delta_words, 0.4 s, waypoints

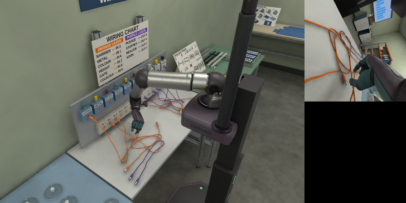R -118 990 1071, -40 82 -41, 62 -8 -78, 12, tips 15 28 125, 16 66 126, 7 44 75, -10 41 66, -21 39 60. Base. Camera 1055, 0 58 82, 100 0 0

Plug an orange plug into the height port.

R left 14 down 43 near 6 tipaway 0t500500500i500501500m500500500r500500500l500500500 B500500500
